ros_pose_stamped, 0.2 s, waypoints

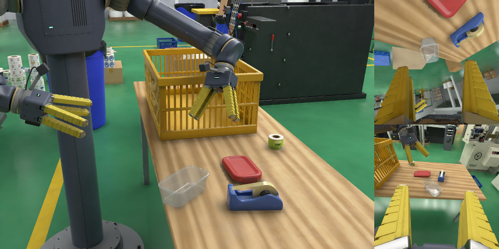R 629 -115 273, 35 88 -33, 92 -38 -3, 110. L 650 260 202, 37 -49 -79, 90 41 17, 110. Camera 1508 -366 603, -79 49 -37, 53 85 0
right_pose: {position: {x: 0.6291, y: -0.1149, z: 0.2733}, orientation: {x: -0.682, y: -0.445, z: -0.476, w: 0.332}}
right_gripper: {position: 0.1101}
left_pose: {position: {x: 0.6503, y: 0.2605, z: 0.2023}, orientation: {x: 0.533, y: 0.781, z: -0.103, w: 0.308}}
left_gripper: {position: 0.1101}

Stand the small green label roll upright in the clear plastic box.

right_pose: {position: {x: 0.6291, y: -0.1151, z: 0.2733}, orientation: {x: -0.682, y: -0.445, z: -0.476, w: 0.332}}
left_pose: {position: {x: 0.6639, y: 0.2237, z: 0.1683}, orientation: {x: 0.545, y: 0.793, z: -0.104, w: 0.253}}
